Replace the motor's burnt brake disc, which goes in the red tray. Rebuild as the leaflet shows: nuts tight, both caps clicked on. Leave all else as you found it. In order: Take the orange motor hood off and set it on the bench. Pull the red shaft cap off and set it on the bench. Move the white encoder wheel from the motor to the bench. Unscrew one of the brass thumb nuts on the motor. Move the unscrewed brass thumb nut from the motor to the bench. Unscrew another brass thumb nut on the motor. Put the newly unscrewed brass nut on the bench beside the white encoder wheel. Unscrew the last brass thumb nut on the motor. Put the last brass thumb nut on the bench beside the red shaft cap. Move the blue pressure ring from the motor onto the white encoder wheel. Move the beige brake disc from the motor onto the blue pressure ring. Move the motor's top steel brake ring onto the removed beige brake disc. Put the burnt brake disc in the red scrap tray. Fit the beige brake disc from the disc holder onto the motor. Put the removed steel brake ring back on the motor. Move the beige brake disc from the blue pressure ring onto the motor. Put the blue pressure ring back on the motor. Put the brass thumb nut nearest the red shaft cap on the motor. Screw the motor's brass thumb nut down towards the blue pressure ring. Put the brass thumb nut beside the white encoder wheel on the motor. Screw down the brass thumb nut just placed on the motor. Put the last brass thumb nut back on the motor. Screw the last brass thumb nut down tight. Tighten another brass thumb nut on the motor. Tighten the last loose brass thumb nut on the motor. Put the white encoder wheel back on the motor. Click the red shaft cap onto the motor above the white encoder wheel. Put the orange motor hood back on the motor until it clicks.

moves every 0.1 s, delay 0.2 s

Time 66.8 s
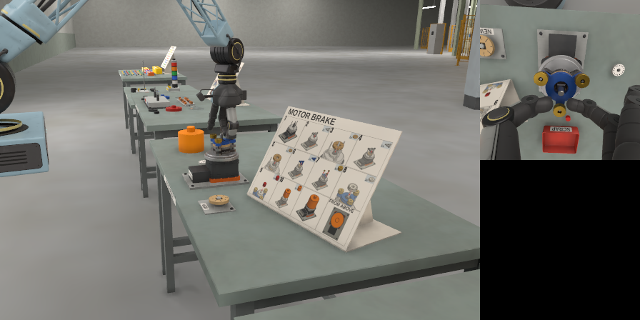C516 R489581600500600500471500596021t500476658i530622659m500520660r470624657e433436532

R522501507t500503499
R521501500t500506498
R509499493
R493495489
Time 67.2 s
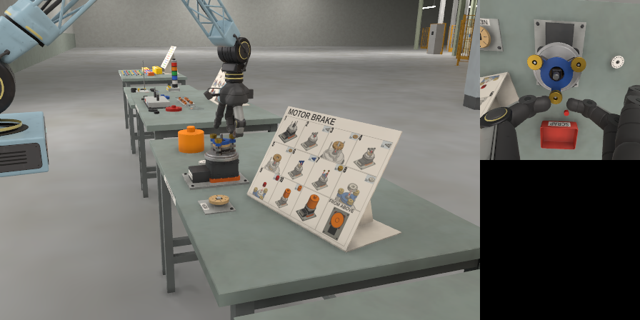C516 R496581603499600499471500596024t500473658i530622659m500521660r470624657e436440534

R484495492t500501500
R489497496t500499500
Rt500499500
hold
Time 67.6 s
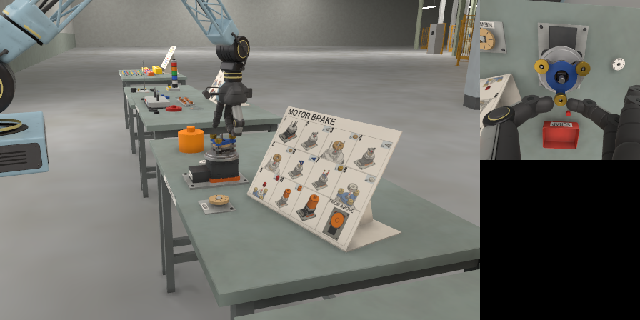C516 R493580600500600500471500596021t500477658i530622659m500521660r470624657e434438532

hold
Rt500503500i500503497m500497500
Rt500505500m500495500
hold
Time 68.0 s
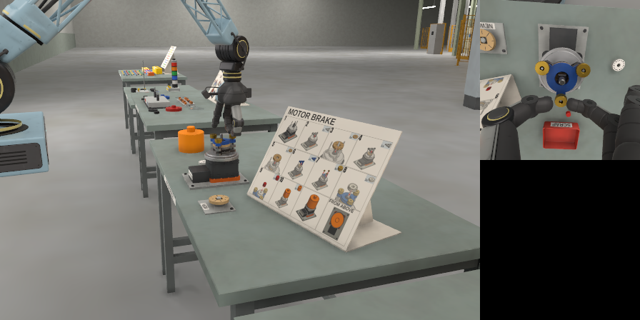C516 R493580600500600500471500596021t500476658i530622659m500521660r470624657e434438532

Rt500504500i500503497m500501500
Rt500503500m500501500
Rt500501498i500503497m500494497r500499501
Rt500507495i500500499m500483491r500496504
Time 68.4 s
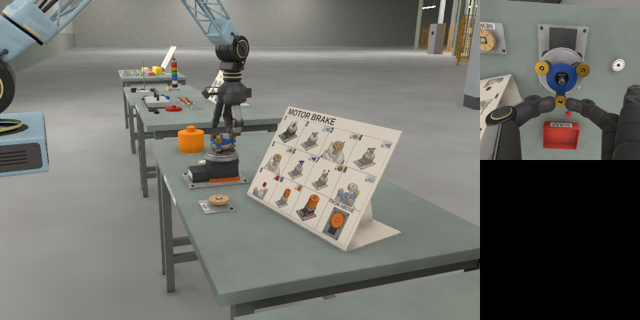C516 R493580600500600500471500596015t500481658i530621660m500519660r470624657e434438532

Rt500513491i500496503m500474484r500493506
Rt500515491i500494505m500472483r500492506
Rt500516490i500494504r500492506
Ri500496503r500492506
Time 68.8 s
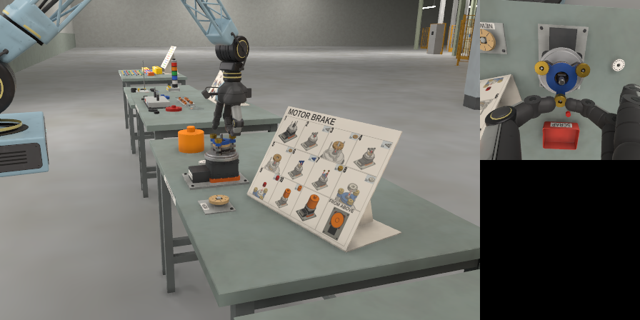C516 R493580600500600500471500596015t500480658i530615665m500519660r470620661e434438532

R500500499i500497502r500492505
Rt500517489i500495503r500492505
R500499499i500497502r500492505
R500498499i500497502r500492505
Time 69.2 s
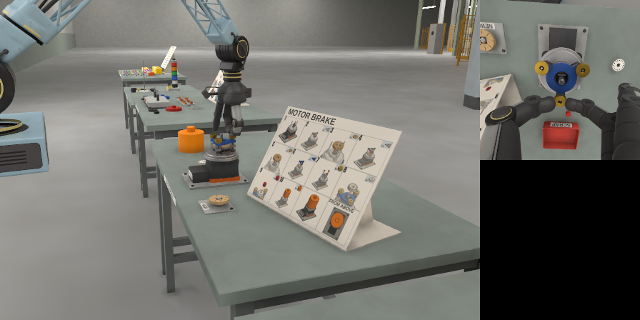C516 R493580600500600500471500596015t500480658i530610669m500518660r470609668e434438532

R501498500i500496502r500492505
R501497500i500498501r500492504
Ri500498501r500494503
R500497500i500497502
